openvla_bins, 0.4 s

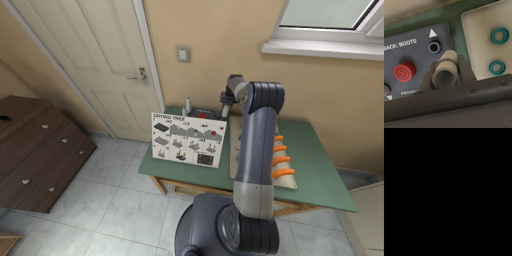R 234 -143 865, 5 43 90, 99 12 -11, 37. Base. Head 10 51. Camera 769, 0 -63 -77

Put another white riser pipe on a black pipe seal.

127 128 131 128 128 128 2 128 128 128 128 128
